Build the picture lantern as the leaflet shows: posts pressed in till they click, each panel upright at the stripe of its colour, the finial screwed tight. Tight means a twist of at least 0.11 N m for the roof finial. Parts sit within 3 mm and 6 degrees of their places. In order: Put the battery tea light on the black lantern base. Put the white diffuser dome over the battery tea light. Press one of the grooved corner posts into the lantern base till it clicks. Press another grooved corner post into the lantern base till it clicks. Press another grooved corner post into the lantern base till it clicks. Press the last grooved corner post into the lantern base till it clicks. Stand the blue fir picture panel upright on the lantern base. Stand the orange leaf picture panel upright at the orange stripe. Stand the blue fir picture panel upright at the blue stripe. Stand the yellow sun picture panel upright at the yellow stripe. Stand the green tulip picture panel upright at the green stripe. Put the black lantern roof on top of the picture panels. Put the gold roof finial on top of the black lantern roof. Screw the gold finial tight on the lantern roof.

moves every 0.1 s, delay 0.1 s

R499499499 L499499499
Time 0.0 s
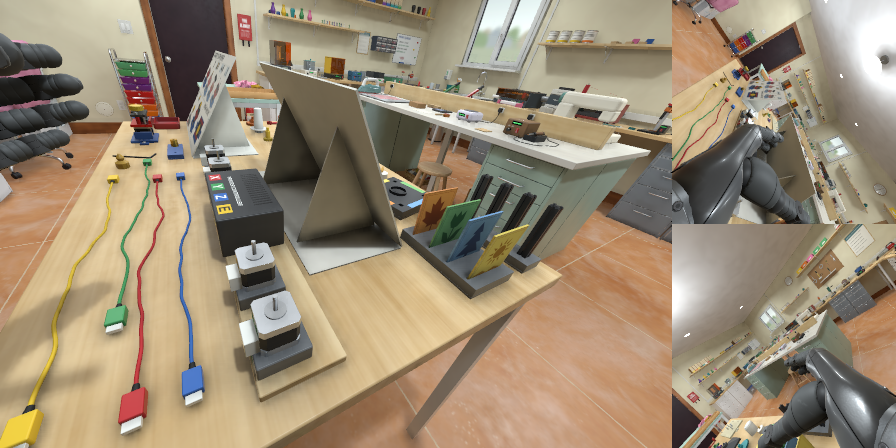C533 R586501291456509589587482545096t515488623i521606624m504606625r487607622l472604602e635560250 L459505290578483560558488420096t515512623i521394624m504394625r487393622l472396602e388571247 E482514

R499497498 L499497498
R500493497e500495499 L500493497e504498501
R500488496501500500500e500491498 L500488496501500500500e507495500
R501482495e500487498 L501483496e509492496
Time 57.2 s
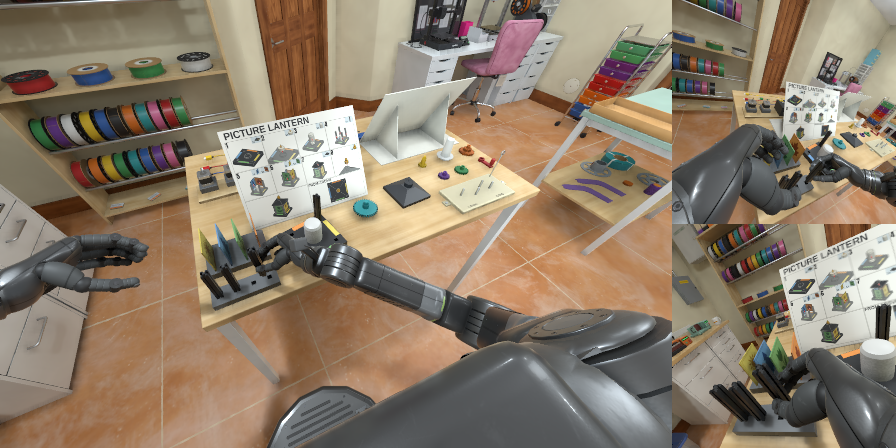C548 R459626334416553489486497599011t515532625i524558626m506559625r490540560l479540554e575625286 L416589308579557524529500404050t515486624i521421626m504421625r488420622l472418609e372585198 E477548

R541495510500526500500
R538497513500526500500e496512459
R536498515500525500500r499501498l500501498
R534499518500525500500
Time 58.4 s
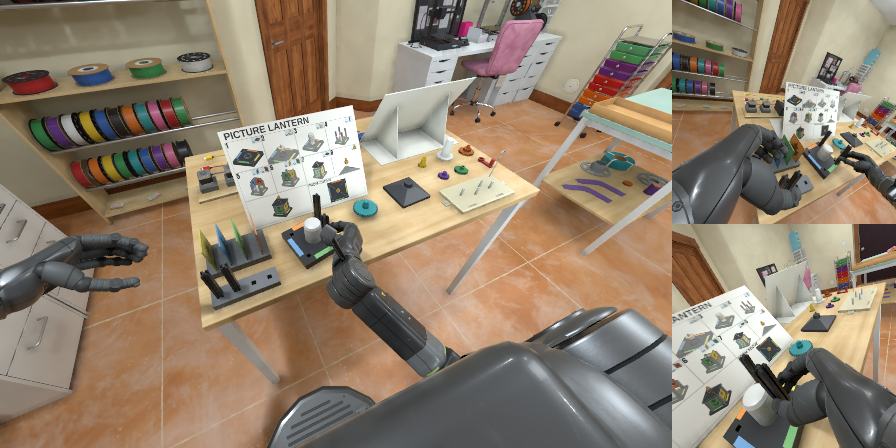C548 R498628359447553566577497564011t515532625i524558626m506559625r490543556l478541551e562633268 L416589308579557524529500404050t515486624i521421626m504421625r488420622l472418609e372585199 E477548

R510503513500510500500
hold
hold
hold
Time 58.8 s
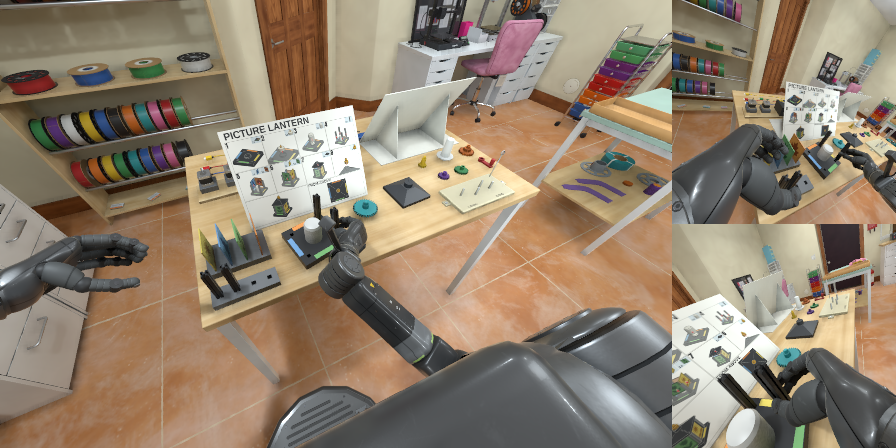C548 R502629364455552572584497554011t515532625i524558626m506559625r490543556l478541551e560633270 L416589308579557524529500404050t515486624i521421626m504421625r488420622l472418609e372585199 E477548

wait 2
R501500501
R501500501500501500500
hold
R501500501
hold
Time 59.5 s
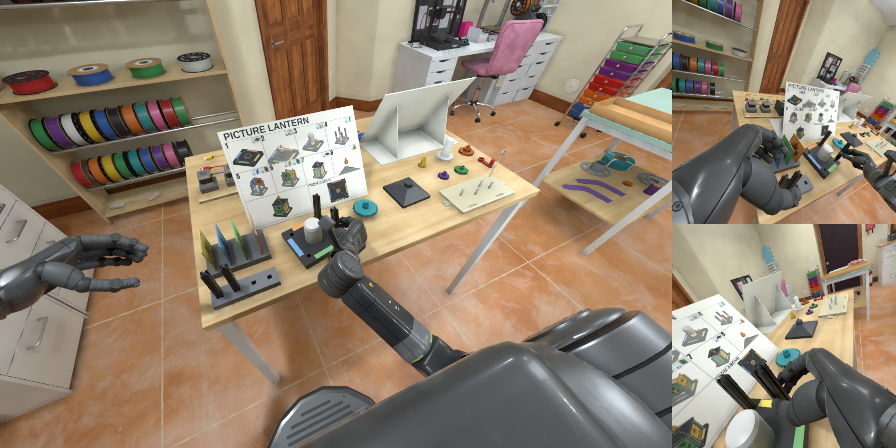C548 R502629364456552573584497554011t515532625i524558626m506559625r490543556l478541551e559633269 L416589308579557524529500404050t515486624i521421626m504421625r488420622l472418609e372585199 E477548

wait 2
R503500500500499503500
R504500500501498506500
R503500500501498505500
hold
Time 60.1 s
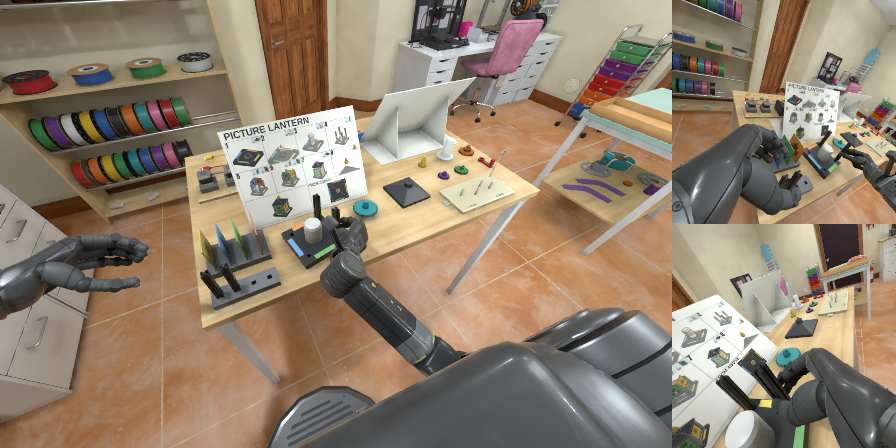C548 R502629364452550572584500555011t515532625i524558626m506559625r490543556l478541551e561633268 L416589308579557524529500404050t515486624i521421626m504421625r488420622l472418609e372585199 E477548

R501502500
R501504501
R501506501
R501506501
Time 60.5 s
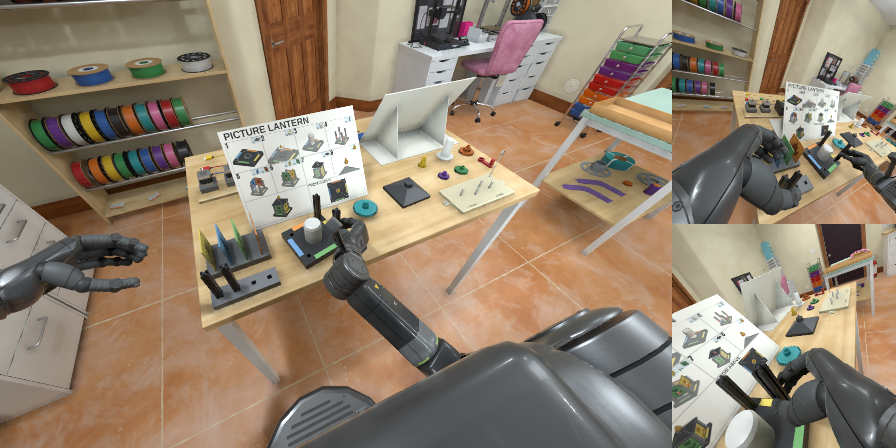C548 R502630364451549572583501555011t515532625i524558626m506559625r490543556l478541551e562633268 L416589308579557524529500404050t515486624i521421626m504421625r488420622l472418609e372585199 E477548

R501507500
R501506500
R501506501
R501506501
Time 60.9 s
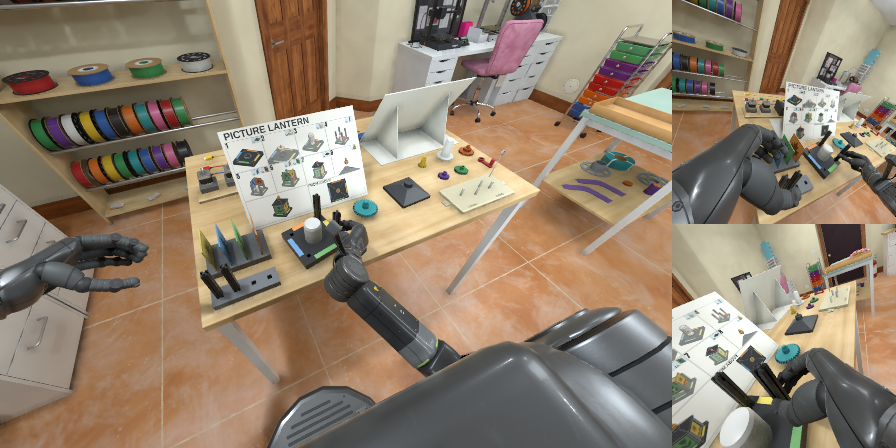C548 R502633364451549572583501555011t515532625i524558626m506559625r490543556l478541551e562633267 L416589308579557524529500404050t515486624i521421626m504421625r488420622l472418609e372585199 E477548

R501507501
R501506500t502515495i498490496m500496498
hold
R501503500
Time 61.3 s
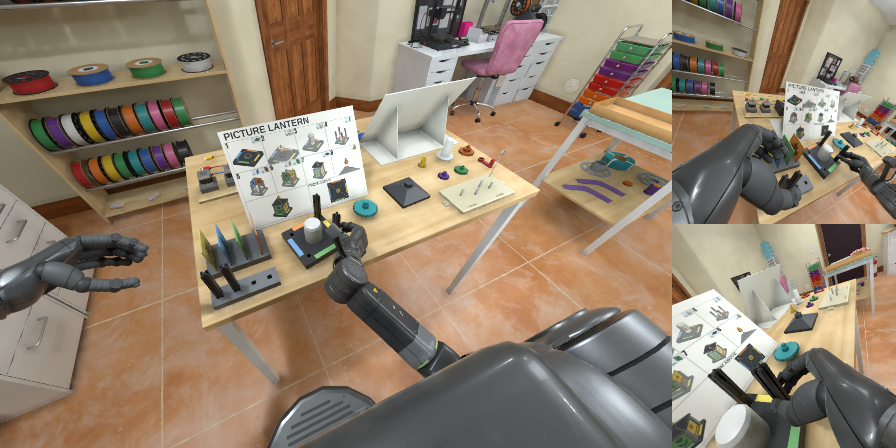C548 R502635364451549572583501556011t516532625i524558626m507559625r490543556l478541551e562633266 L416589308579557524529500404050t515486624i521421626m504421625r488420622l472418609e372585199 E477548

hold
hold
R501500501
R501498501
hold
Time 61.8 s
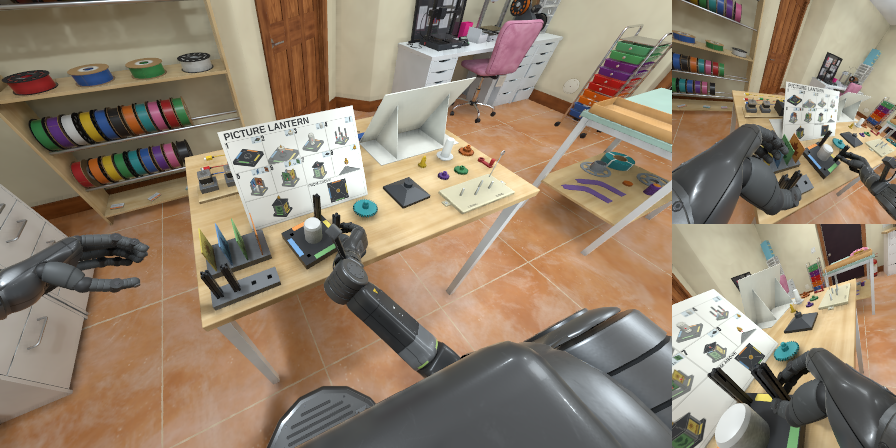C548 R502635364451549572583501555011t516532625i524558626m507559624r490543556l478541551e562633266 L416589308579557524529500404050t515486624i521421626m504421625r488420622l472418609e372585199 E477548

R501498501
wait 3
R502499500t502512497i499493498m499497499
R502500499t501504499i500498499m500499500
Rt500499500i500501500m500501500e504500502
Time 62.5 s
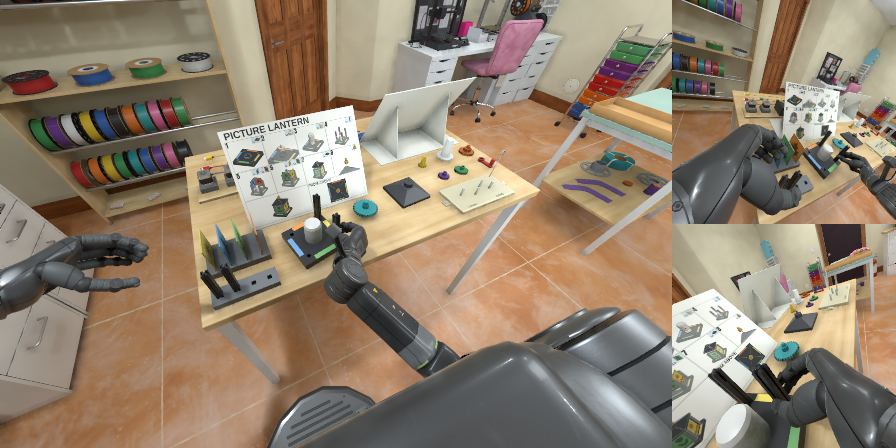C548 R502635364451549572583501555012t515531625i524558626m506559625r490543556l478541551e562633266 L416589308579557524529500404050t515486624i521421626m504421625r488420622l472418609e372585199 E477548

Rt500499500
Rt500499500i499502500m500502500
Rt500498500i500502500m500503500
Rt500495500i500507500m500506500r500499501l500499501
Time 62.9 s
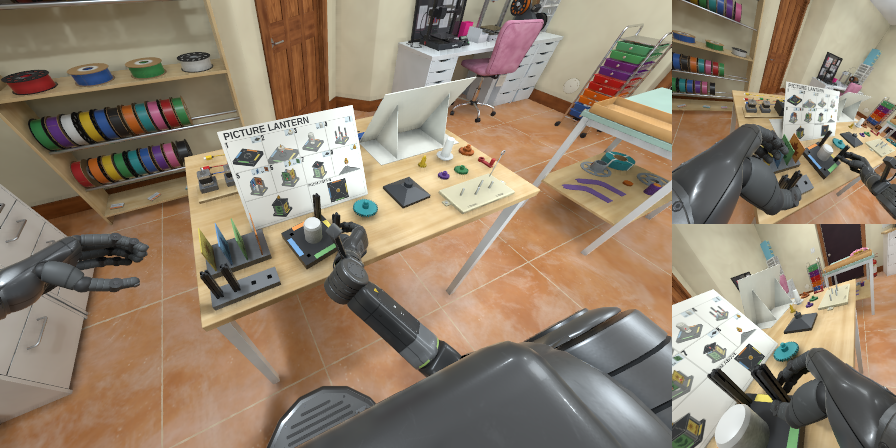C548 R502634364451549572583501555017t515529625i524560626m507561625r490543556l478541551e563633267 L416589308579557524529500404050t515486624i521421626m504421625r488420622l472418609e372585199 E477548

Rt500492499i500511499m500509500r500499502l501497503
Rt500495499r500498506l500498505
Ri500505500r500499504
R501500501r500499507l500500502
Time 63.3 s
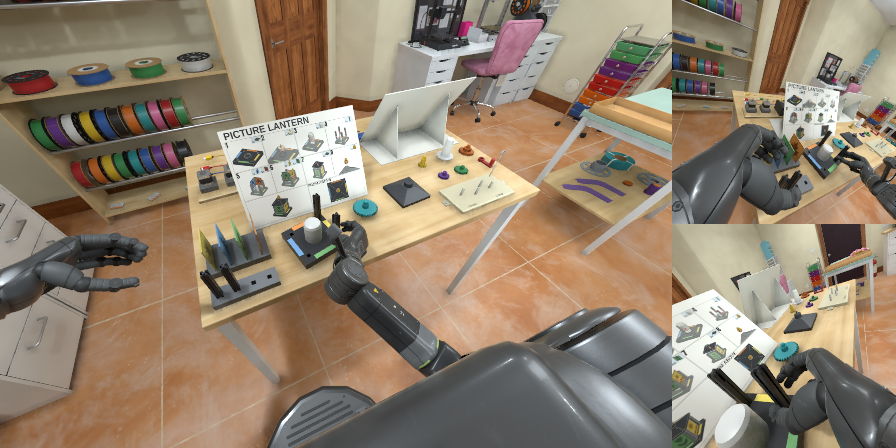C548 R502634364451549572583501555033t515523624i524570625m507570625r490541561l478539555e563633267 L416589308579557524529500404050t515486624i521421626m504421625r488420622l472418609e372585199 E477548

R503498498r500499505l500501503
R508493491r500499503
R511488483500499500500t500499501i500501500m500502501r500500502
R511483476500496500500r500500501l501500501
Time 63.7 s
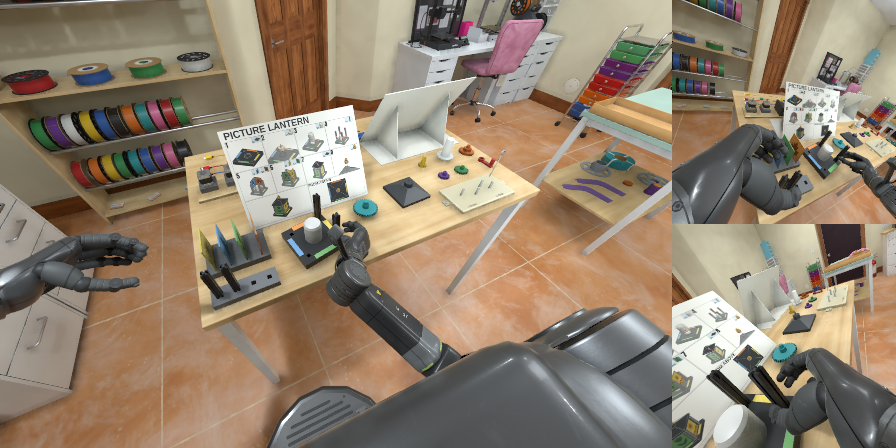C548 R505632360451549572583501556034t515522624i524571626m507570625r490540565l478540558e565633264 L416589308579557524529500404050t515486624i521421626m504421625r488420622l472418609e372585199 E477548

R501481472500490500500t500499500
R484481470500480500500l501500501e528492498
R470482471501473499500l500499501e529490509
R464482471501470499500e527489516
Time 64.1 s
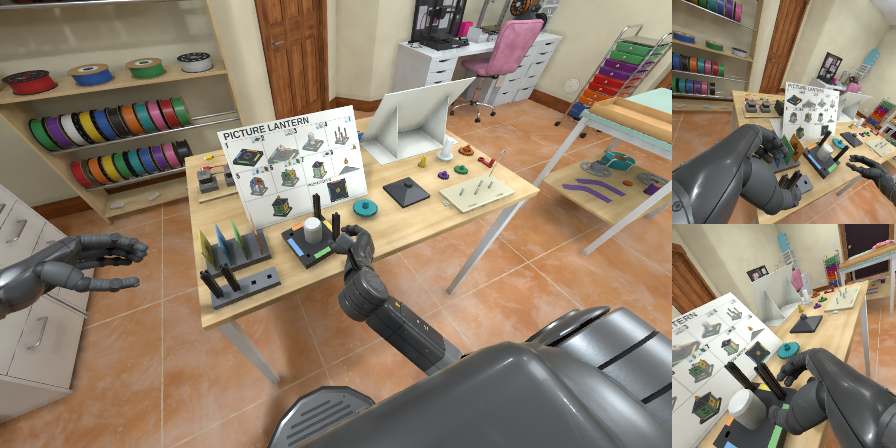C548 R499625349437549559568500573036t515521624i524572626m507572626r490540566l479540559e574630263 L415589308579557524529500404050t515486624i521421626m504421625r488420622l472418609e372585199 E477548

R461483473501469499500e521490522
R458485475500468499500e517489530
R455487479500468499500e511488539
R453489483501468499500e504486546
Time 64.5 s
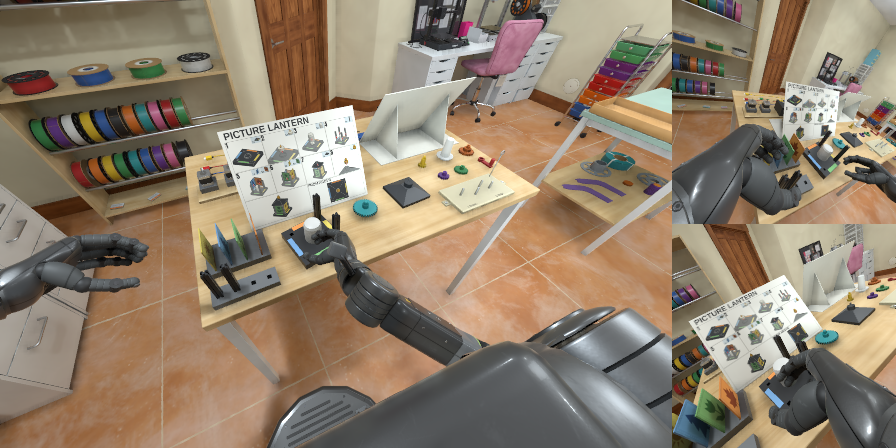C548 R482619337419550529533498594036t515521624i524572626m507572626r490540566l478539559e581626273 L415589308579557524529500404050t515486624i521421626m504421625r488420622l472418609e372585199 E477548

R450493488501468499500e497485551
R447496493500468499500e490482555
R447497497500469499500
R448498499500470499500
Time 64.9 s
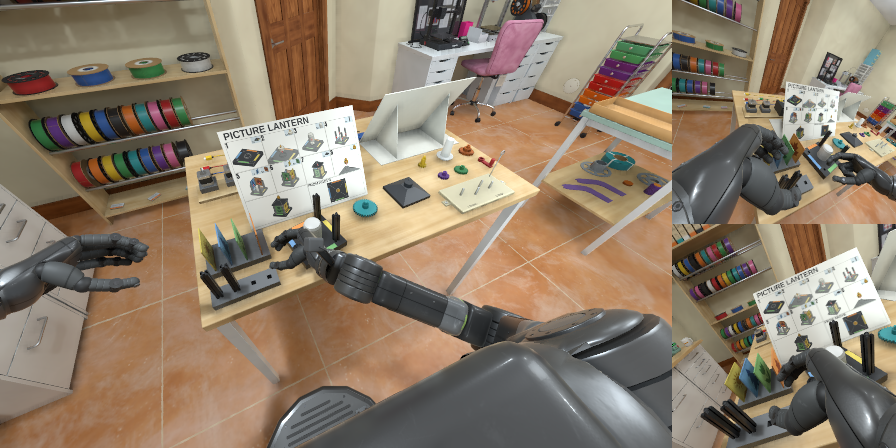C548 R461618332415552494491497600036t515521624i524572626m507572626r490540566l478539559e577620293 L415589308579557524529500404050t515486624i521421626m504421625r488420622l472418609e372585199 E477548

R456499499500475499500
R467498500500481500500
R481498501500489500500
R492498501
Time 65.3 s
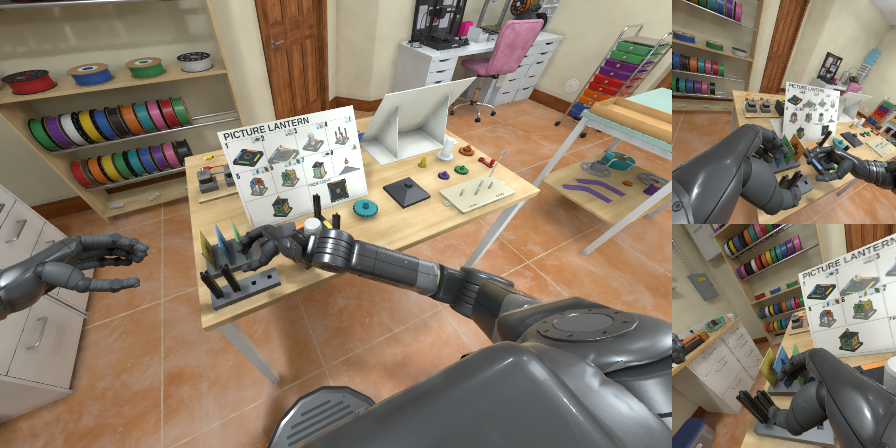C548 R448618330420553471465497594036t515521624i524572626m507572626r490540566l478539559e571613307 L416589308579557524529500404050t515486624i521421626m504421625r488420622l472418609e372585198 E477548

R498499500500498500500
R501499500
hold
R500499501
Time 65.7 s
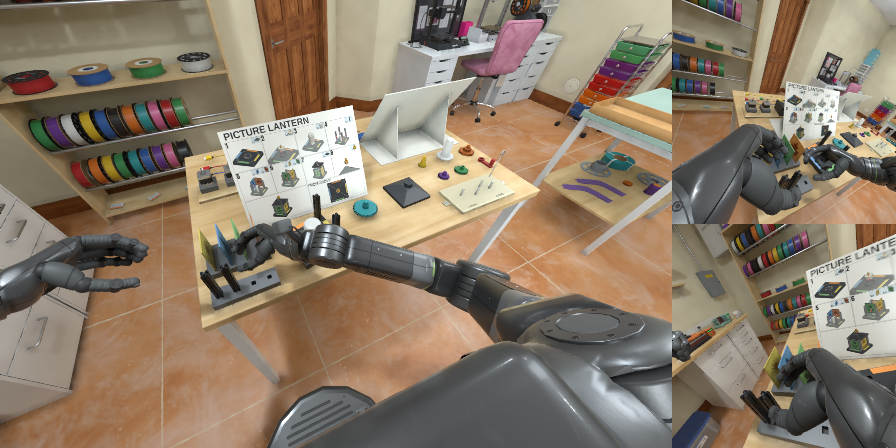C548 R447617330420553470463498593036t515521624i524572626m507572626r490540566l478539559e570612308 L416589308579557524529500404050t515486624i521421626m504421625r488420622l472418609e372585198 E477548

R495503499
R489507496
R485510493
R485510494
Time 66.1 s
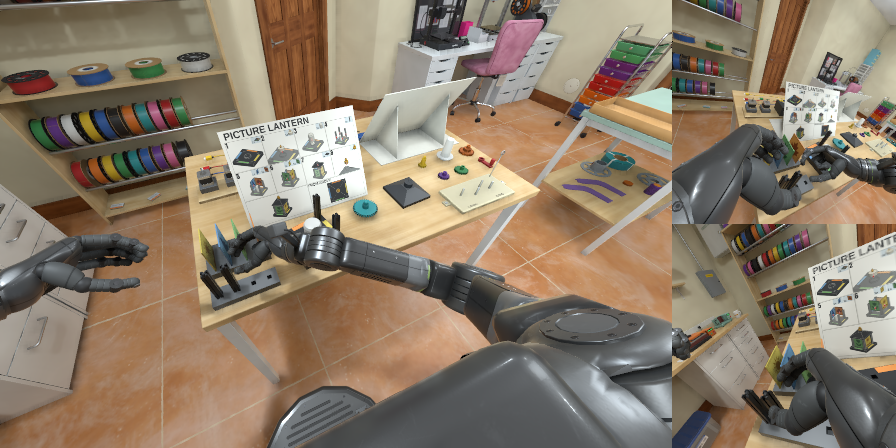C548 R443620329420553470463497593036t515521624i524572626m507572626r490540566l478539559e566615307 L416589308579557524529500404050t515486624i521421626m504421625r488420622l472418609e372585198 E477548

R487509494
R489508495t500503500i500497500m500496500e490504498
R494505497t500505500i500494500m500494500e494502500
R497502499m500494499
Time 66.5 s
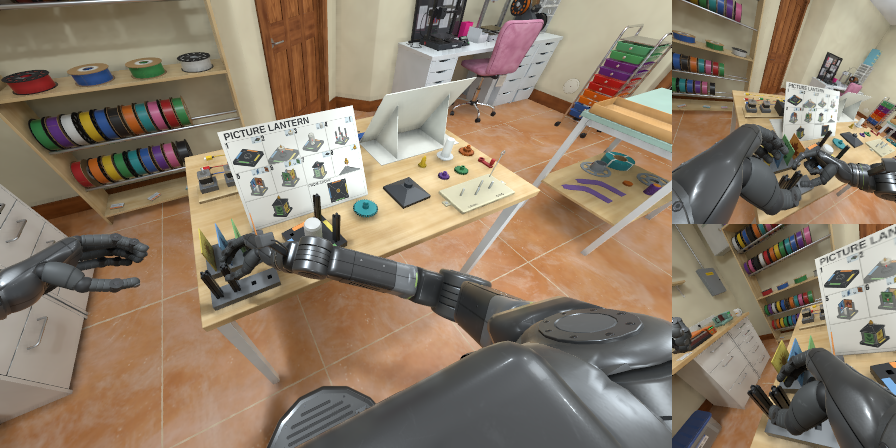C548 R438623327420553470463497593030t515524624i524569626m507569626r490540566l478539559e562616306 L416589308579557524529500404050t515486624i521421626m504421625r488420622l472418609e372585199 E477548

Rt500504500i500494500m500494499
Rt500504500i500494500m500494500
Rt500504500i500494500
Rt500504500i500494500m500495500
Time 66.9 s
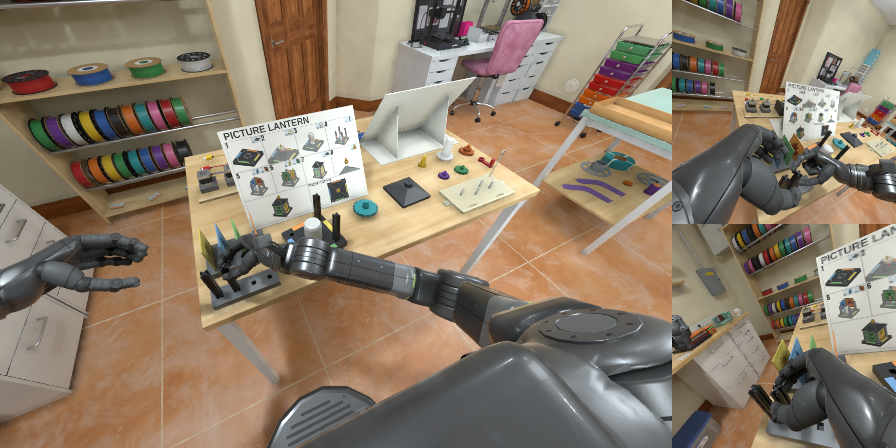C548 R438623327420553470463497593018t515529624i524561626m507561626r490540566l478539559e562617306 L416589308579557524529500404050t515486624i521421626m504421625r488420622l472418609e372585199 E477548

Rt500504500i500494500m500494500
Rt500504500i500494500m500494500
Rt500502499i499498499m500499499
Rt500508498i499497498m499498498r500500499l501500499
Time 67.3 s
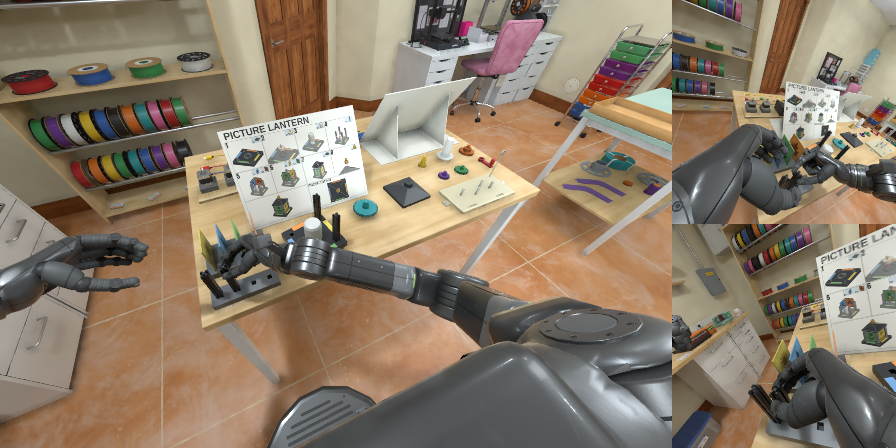C548 R438623327420553470463497593013t515529625i524557626m507557626r490540566l478539559e561617306 L416589308579557524529500404050t515486624i521421626m504421625r488420622l472418609e372585198 E477548

Rt501514496i498495498m499496497r500500497l501500497
R501494500t501514496i499494498
R501484500t501514496i499492498m500494498r500500497l501500497
R506478503501503500500i499492497r500500497l501501497
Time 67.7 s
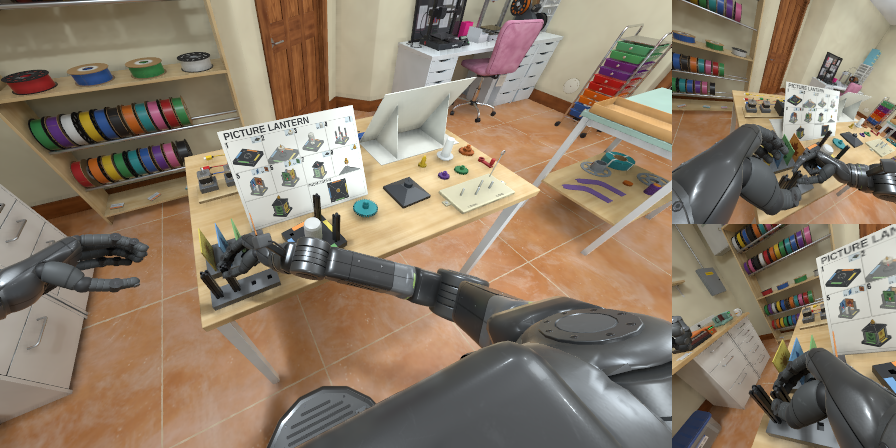C548 R438621327420553470463498593012t515531624i524558626m506558625r490540563l479539556e561616306 L416589308579557524529500404050t515486624i521421626m504421625r488420622l472418609e372585198 E477548

R513478507501510500500m500493497r500500497
R522483512500517500500r500500497l500500498
R527487514500522501500r500500497l500500498
R530491516500525501500
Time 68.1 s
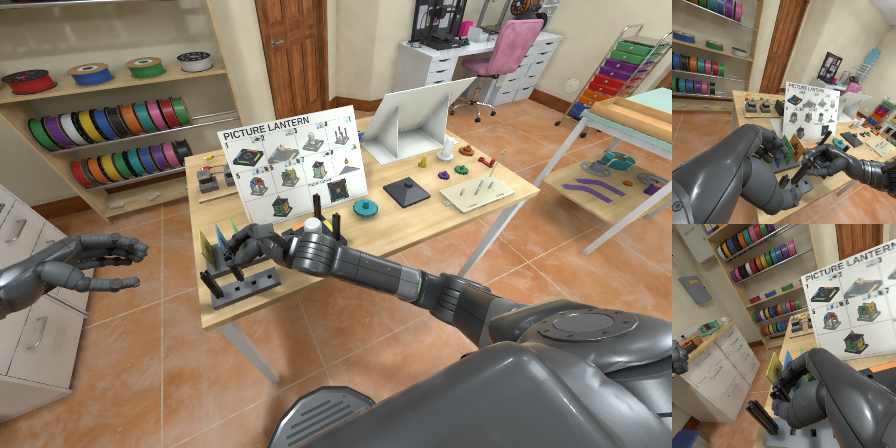C548 R445614332416553486482497598011t515531624i524557625m507558625r491540559l479540553e562620301 L416589308579557524529500404050t515486624i521421626m504421625r488420622l472418609e372585198 E477548

R530494517500525501500e498515475
R528495519500526500500t502514496m499494497r499501498l500501499e494513478
R525496521500525500500
R522497522500526500500
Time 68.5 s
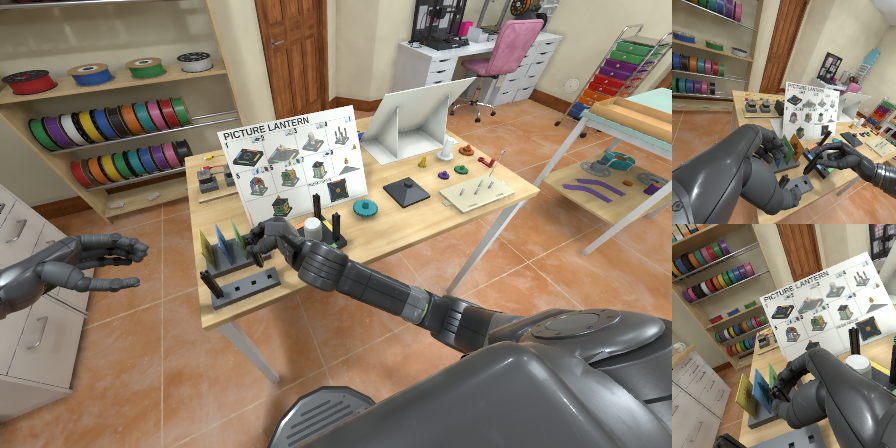C548 R456612340416553515515497599011t515531624i524557625m507558625r490541557l479541552e560625292 L416589308579557524529500404050t515486624i521421626m504421625r488420622l472418609e372585199 E477548

R520500524500526500500r500502499l500501499
R517502525500525500500e476507488
R514504527500525500500e478501501
R511505529500526500500e480494515
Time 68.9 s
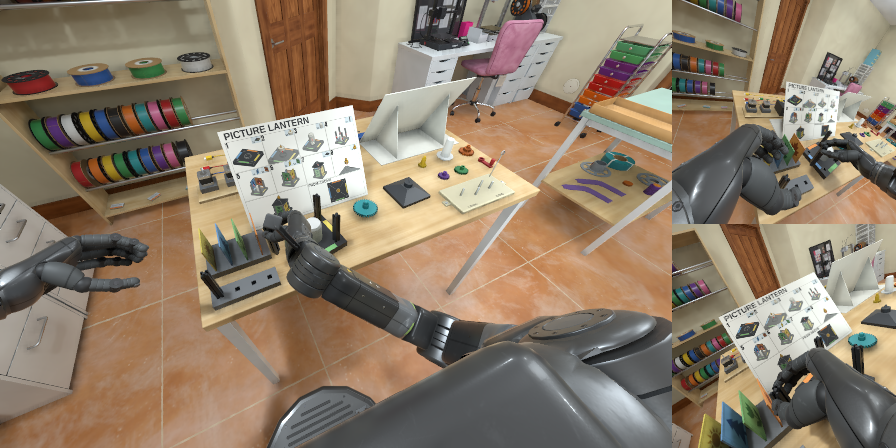C548 R463613350426553542547497588011t515531624i524557625m506557625r490542556l478542551e552628288 L416589308579557524529500404050t515486624i521421626m504421625r488420622l472418609e372585199 E477548

R509506531500526500500e478491520
R508506532500525500500e473492515
R507507531500524500500e469494508
R505506527500521500500
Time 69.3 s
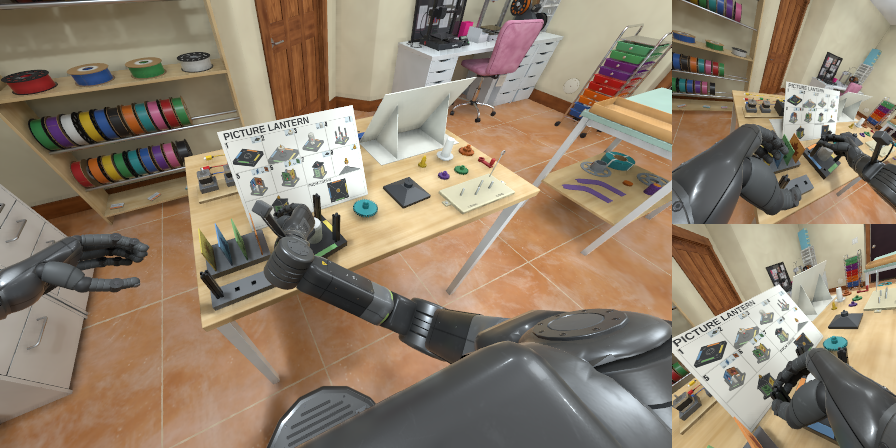C548 R467616363444553564574497567011t515531624i524557625m506557625r490542556l478542551e543625294 L416589308579557524529500404050t515486624i521421626m504421625r488420622l472418609e372585198 E477548

R504504520500517500500
R503502512500510500500
R503500505
R502500502500501500500
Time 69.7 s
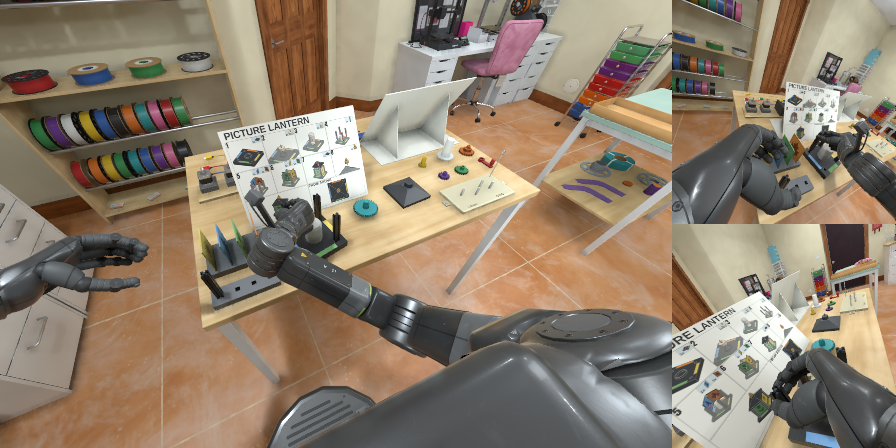C548 R468617369455552572584497554011t515531624i524557625m506557625r490542556l478542551e536624295 L416589308579557524529500404050t515486624i521421626m504421625r488420622l472418609e373585199 E477548

hold
hold
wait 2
R501499499t503514496r500501499
hold
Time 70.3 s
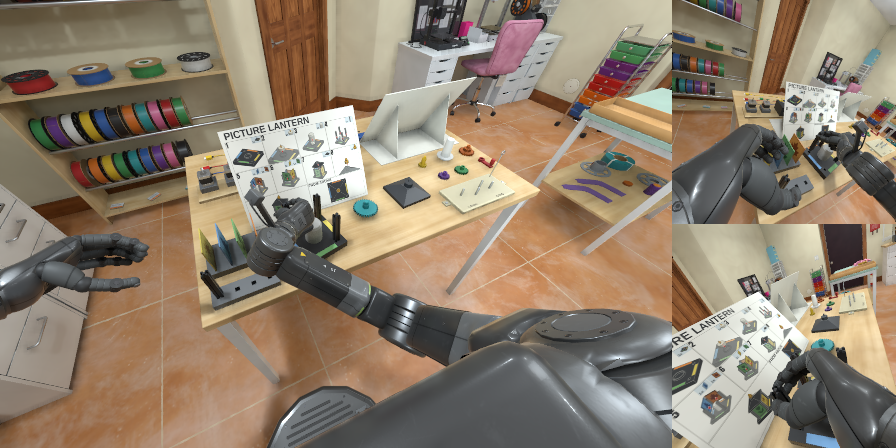C548 R468617369455552572584497554011t515531624i524557625m506557625r490542556l478542551e536624295 L416589308579557524529500404050t515486624i521421626m504421625r488420622l472418609e372585199 E477548

hold
hold
hold
R502499500500500502500
R504499501499499503500
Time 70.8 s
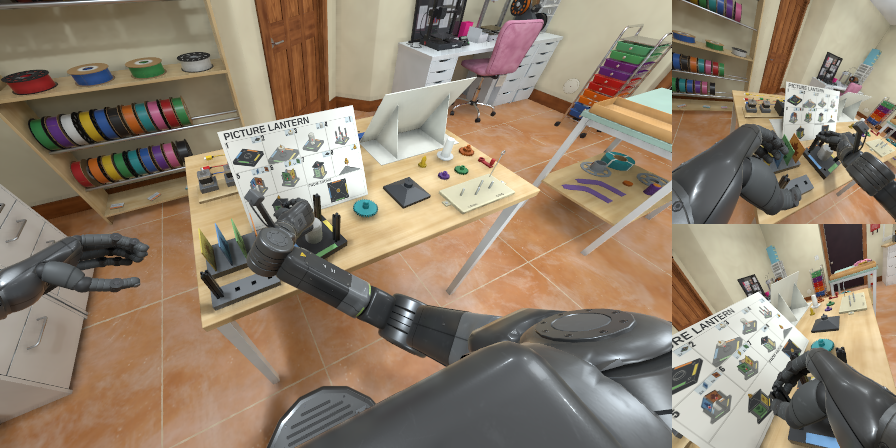C548 R468617369455552572584497554011t516531624i524557625m506557625r490543556l478542551e536624294 L416589308579557524529500404050t515486624i521421626m504421625r488420622l472418609e372585199 E477548

R504502501
R503504501
R502506500
R501505500
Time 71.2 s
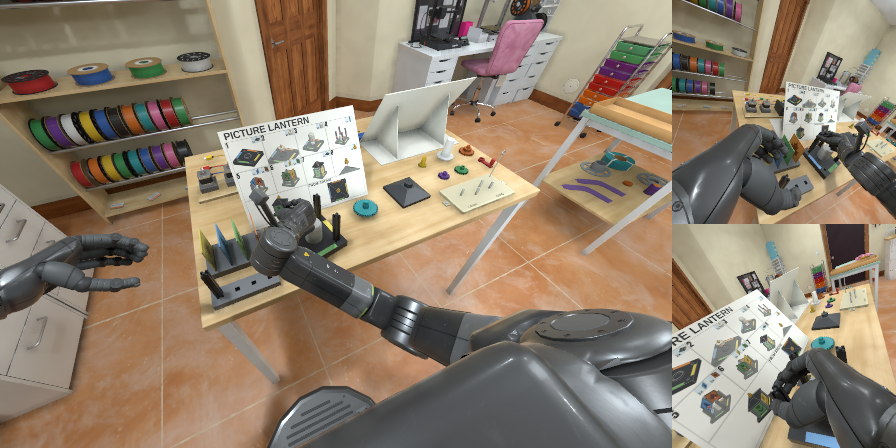C548 R469618369453552571583500555011t516531624i524557625m506557625r490543556l478542551e537624294 L416589308579557524529500404050t515486624i521421626m504421625r488420622l472418609e372585199 E477548

R501506500
R501505500
R501506500
R501505500
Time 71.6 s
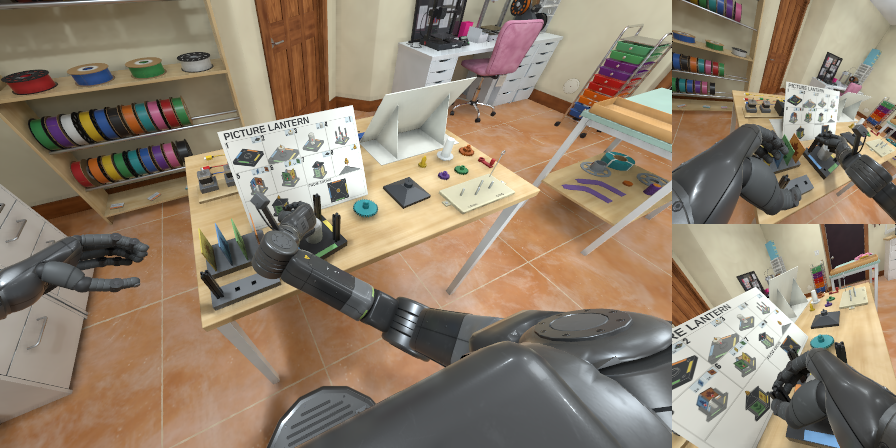C548 R469621369453552572583500555011t516531624i524557625m506557625r490543556l478542551e538625293 L416589308579557524529500404050t515486624i521421626m504421625r488420622l472418609e372585199 E477548

R501506500
R501505500
R501504500
hold
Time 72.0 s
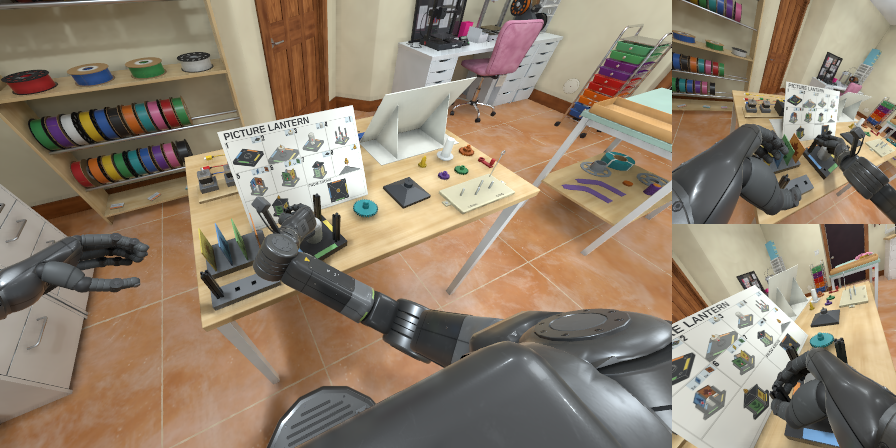C548 R469623370453552572583499555011t516531624i524557625m506557625r490543556l478542551e538625292 L416589308579557524529500404050t515486624i521421626m504421625r488420622l472418609e372585199 E477548

hold
R501499500
R501497500
Rt500514496m500495499
